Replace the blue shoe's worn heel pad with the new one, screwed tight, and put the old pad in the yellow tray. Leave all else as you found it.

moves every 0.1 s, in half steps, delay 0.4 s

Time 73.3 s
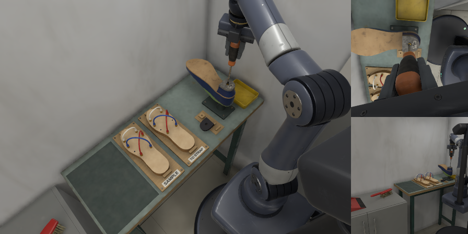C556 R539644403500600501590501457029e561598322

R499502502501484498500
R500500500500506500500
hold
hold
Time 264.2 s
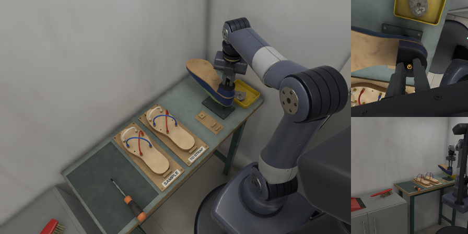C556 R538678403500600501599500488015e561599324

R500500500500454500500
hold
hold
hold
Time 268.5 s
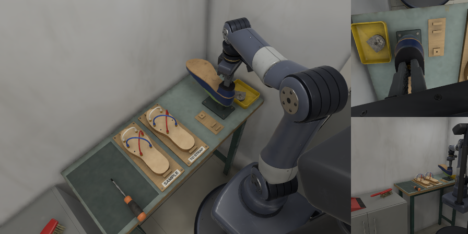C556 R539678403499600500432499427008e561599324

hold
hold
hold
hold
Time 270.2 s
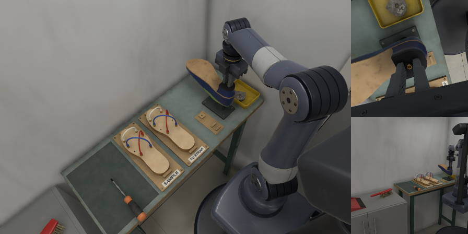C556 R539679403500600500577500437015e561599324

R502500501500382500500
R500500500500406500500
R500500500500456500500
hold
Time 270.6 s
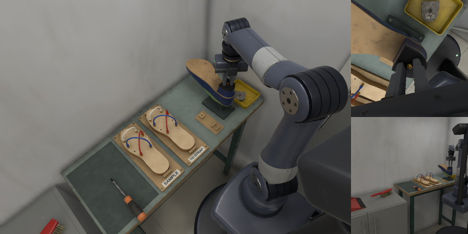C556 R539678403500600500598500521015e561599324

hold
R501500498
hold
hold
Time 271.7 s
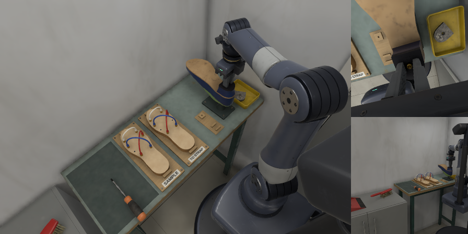C556 R539678403500600500573500568011e561599324

hold
R501500498500500500497
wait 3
R501500498499514502500
R500500500499538502500
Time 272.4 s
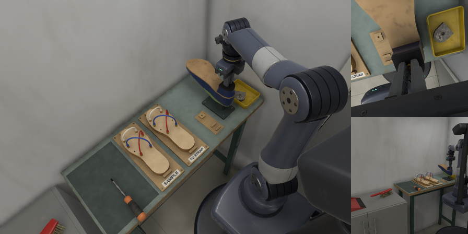C556 R539678403500600501573500568008e561599324

R500500500500556500500
R500500500500560500500
R500500500500562500500
R500500500500560500500
R500500500500546500500
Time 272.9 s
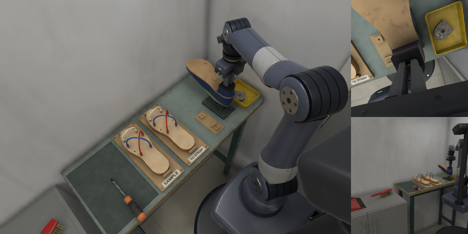C556 R539678403499600500582500558008e561599324

R500500500500522500500
hold
hold
R500500500500500500507
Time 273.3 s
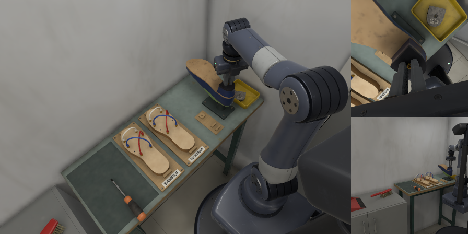C556 R539679403500600501599500511008e561599324

hold
hold
hold
hold
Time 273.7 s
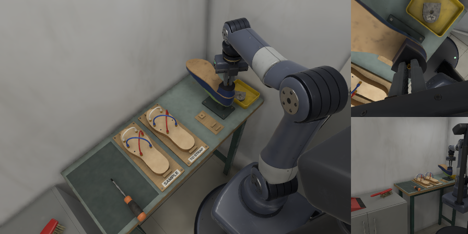C556 R539679403500600501600500505008e561599324

R502484496500498500503
R500468491500498500533
R490460479
R478460468499498502500
R464470457499496502500
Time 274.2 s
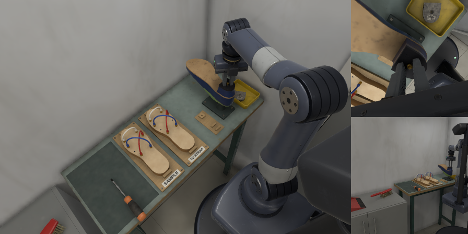C556 R539679403500600501600500505015e561599324

R455482448500494500500
R451490441500492500500
R451494439502492501500
R451498439504490502500
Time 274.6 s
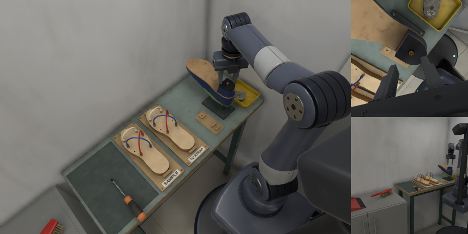C556 R535670398499600501600501507048e562598318

R451502439505490503500
R450504440505488503500
R447504441507486504500
R449504442507488504500
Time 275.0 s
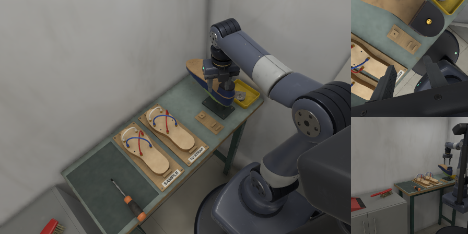C556 R524668385500600502599500513048e566598310

R448502439508488502500
R449502438508486502500
R450506436507486504500
R452506435507486504500
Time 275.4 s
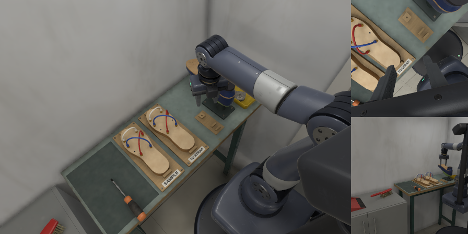C556 R513669371498600507598501522048e572599305

R454504436507488504500
R449506438509488505500
R445508440511488505500
R446516443513488509500
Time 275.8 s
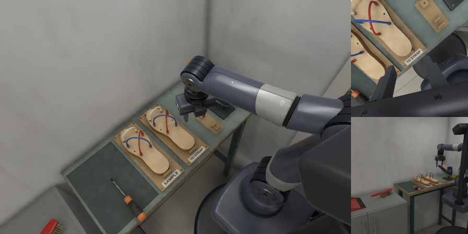C556 R502670357495599514595500531048e576599306

R447524446517488511500
R449526447520488513500
R447526446522488514500
R447526446521490515500
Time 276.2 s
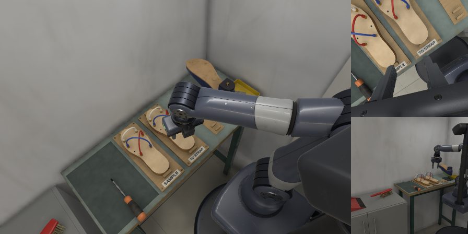C556 R491672343491597521592500540048e576599310

R447526446521490515500
R450526448521490515500
R452524448524490515500
R455522448524488515500
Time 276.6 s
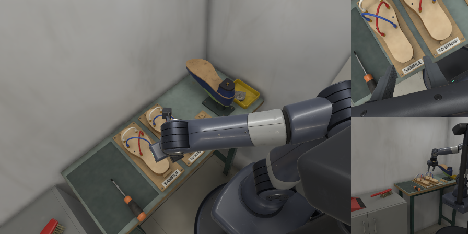C556 R479677331479591535588501548048e571598314

R453524447521488515500
R450526449521490515500
R448526453524490515500
R457526462523490516500
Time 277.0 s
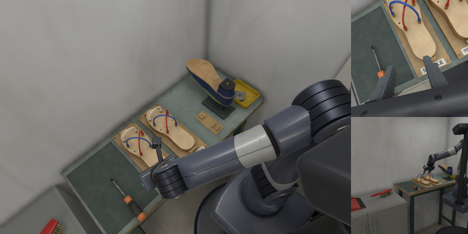C556 R468683319467581549584501555048e559598312

R467528472524492519500
R480530483526494520500
R485532490527496523500
R488534494527496523500
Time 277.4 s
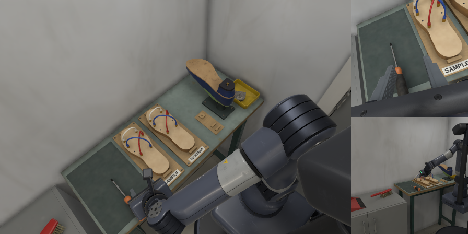C556 R457689308454566559579500561048e544601303

R490536493527494523500
R490538493527494523500
R491542495525496522500
R490548497524496524500
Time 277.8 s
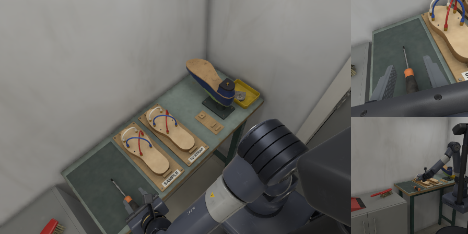C556 R452696304443546568576500564048e532606293

R492552498523496521500
R495546502517498515500
R497534505511500510500
R500518504506500505500
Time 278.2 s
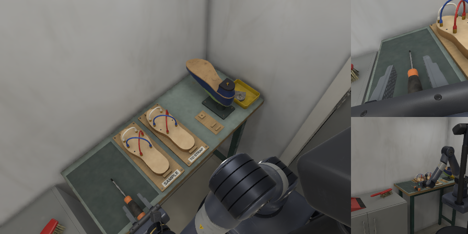C556 R450705302434521572574500567048e517618280

hold
hold
hold
hold
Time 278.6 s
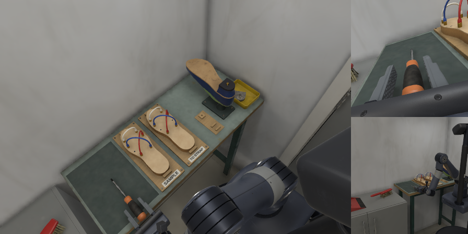C556 R448714302432506573573500568048e507629273

hold
R501498503
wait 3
R502500501500500500494
R501504503
R499506502
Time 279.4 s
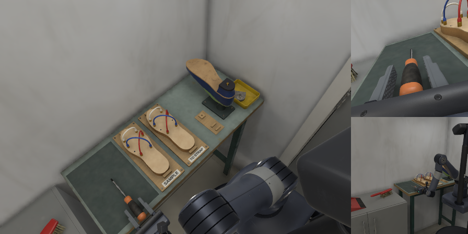C556 R448714303432505573573500568048e508629273

R499508502
R499510502
R499510502
R501510503500502500500
R500510504
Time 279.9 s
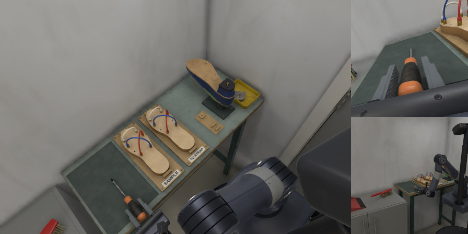C556 R448715303432505573573500568042e507630273

R500508504
R501504503
hold
hold
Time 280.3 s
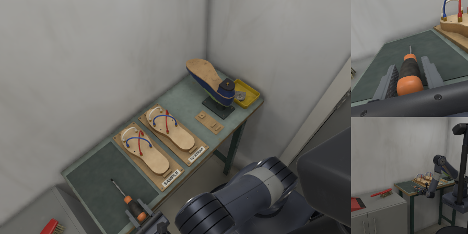C556 R448717303432505574574500568042e505633272

R502500501500500500460
R502500501500500500460
R502498501500500500462
hold
hold
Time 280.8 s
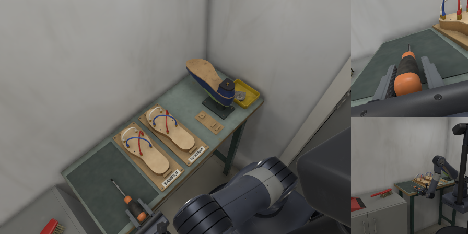C556 R448718303432505574574500568041e505633272

hold
hold
hold
R500484500498500499500
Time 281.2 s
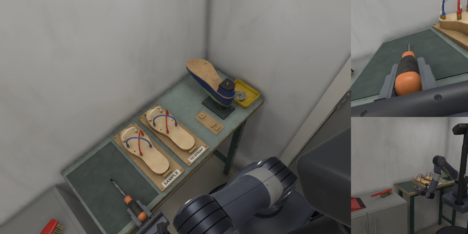C556 R448718303432505574574500568029e505633272

R500468500496500498500
R502452501492498494500
R504442502488498489500
R505438503483500485500
R505442503481500481500
R505444503479500480500
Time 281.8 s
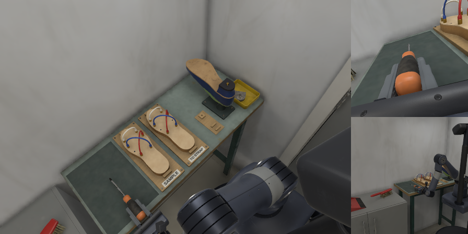C556 R448712303432510573573500568029e509626275

R506446505478498482500
R508444506476498481500
R513444509477500479500
R517444515477500479500
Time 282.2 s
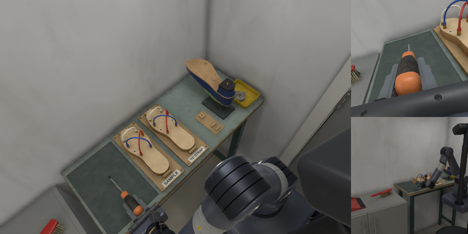C556 R449700303435529570573499568029e525611287

R522446523477500479500
R527448530478500477500
R532446534478500477500
R534450535477500479500
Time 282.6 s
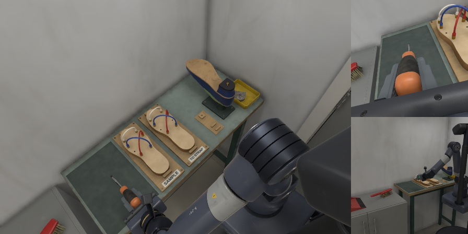C556 R451688305440551562572500569029e541602300

R535452536478500477500
R534446535478500477500
R535444533479500480500
R535444536479500480500
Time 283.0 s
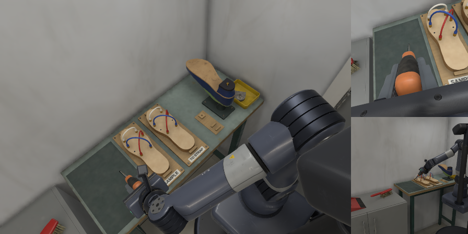C556 R457677312451570551572500569029e557598310

R536448539479500480500
R537456542482500482500
R542462546487500486500
R545470548490500488500
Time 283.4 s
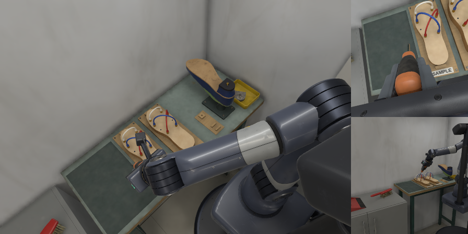C556 R465665320463585538572501569029e568598314

R548474552493500492500
R549472554493500492500
R549470554493502492500
R546472555493502492500
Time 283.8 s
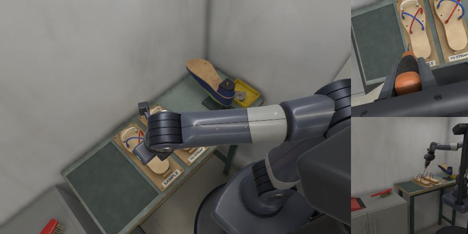C556 R474657329473592527572500569029e574598313

R545474557493500492500
R547474558493500492500
R549472559493500492500
R549472557493500492500
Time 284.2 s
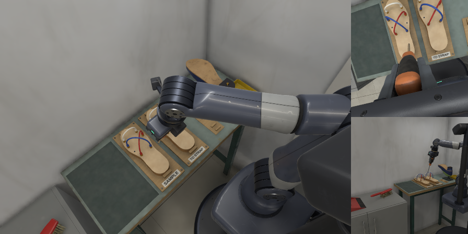C556 R484650341478595522572501569029e579599310

R549472554493502492500
R551472553493502492500
R552476552493500492500
R551478553493500492500
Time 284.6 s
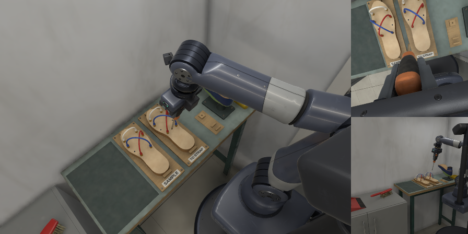C556 R494645354484598515572501570029e578599306

R548480552495500493500
R546482551495500493500
R547484553495500493500
R546492555496500494500
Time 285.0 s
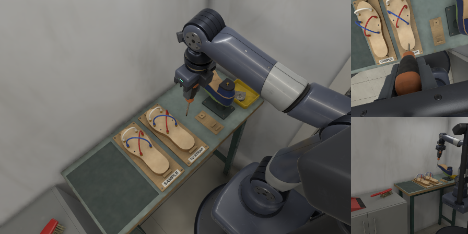C556 R504640364489599510572501569029e574599305

R549500559496500494500
R551502558
R553502559497502496500
R553502559497502496500
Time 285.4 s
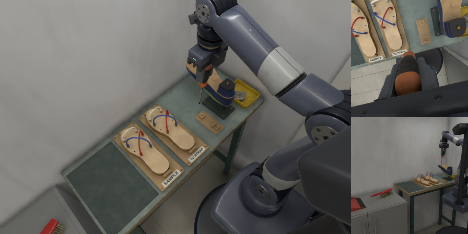C556 R515636377494600505572501570029e567598308

R552504561497500496500
R553504559498500495500
R550502555498500495500
R540500545497500496500
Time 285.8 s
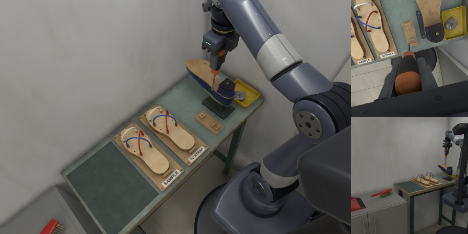C556 R527636390496600503572501569029e563598314

R526498532
R514498516
hold
hold
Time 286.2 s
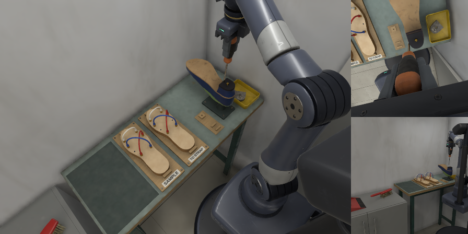C556 R537637402499600500572501569029e561598323

hold
hold
hold
R499500497
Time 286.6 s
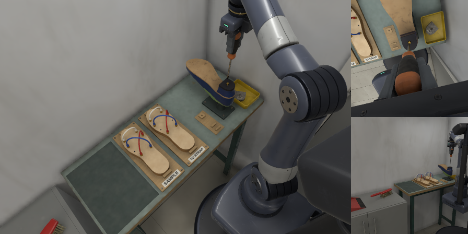C556 R539637404499600500572500569029e561599325

hold
hold
R502500501498500499500
hold
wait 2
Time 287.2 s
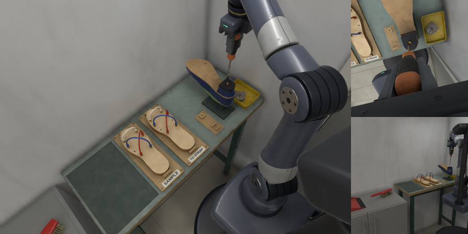C556 R538637403499600500572500569029e561599324

R501502498
R504506497
R505508498
R505510498
R504510500
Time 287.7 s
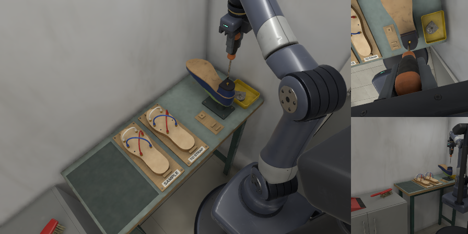C556 R538637404500600500572500569029e560599325

R503508499
R503506499
hold
hold
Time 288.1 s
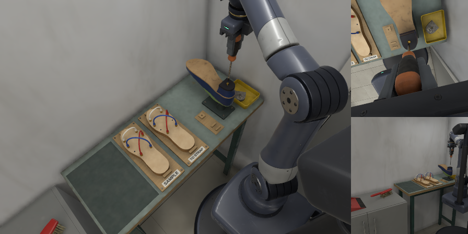C556 R539639403500600500572500569029e561599324

hold
R499500497
R500502496
hold
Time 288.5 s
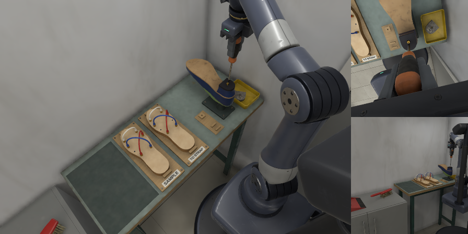C556 R540640403500600500572500569029e561598324

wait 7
R501498498
hold
R500496500
hold
hold
hold
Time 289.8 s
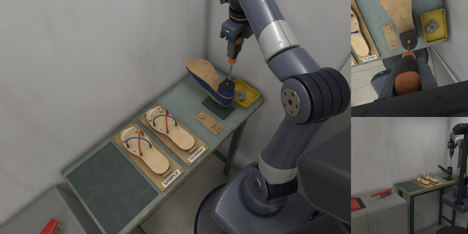C556 R540641403500600500572500569029e561598323

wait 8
R501502498
hold
R500502500
R500502500
R500502500
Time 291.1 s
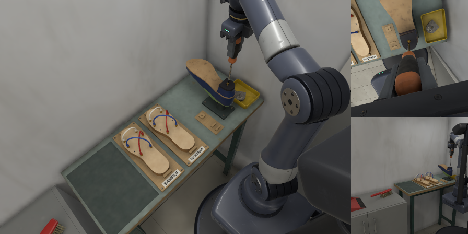C556 R540640403500600500572500569029e561598323

R500502500
hold
R501502498
R501504498
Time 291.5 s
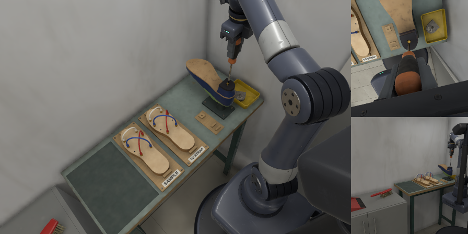C556 R539641403500600500572500569029e561598323

hold
R502502501
R502502501
R500502500
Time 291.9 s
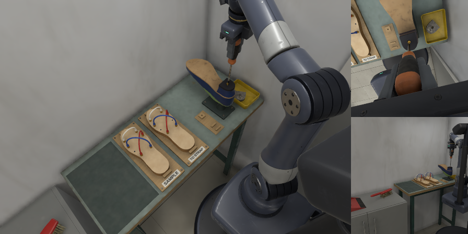C556 R539642403500600500572500569029e561598323

R500504500
hold
R500500500
hold
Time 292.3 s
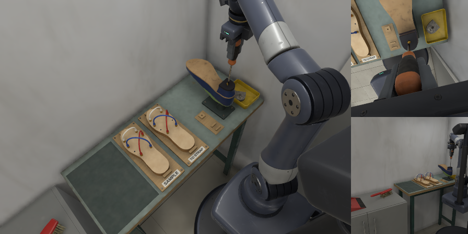C556 R540642403500600500572501569029e561598323

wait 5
R500502500
hold
hold
R503504499
hold
R503502499
hold
R500502500
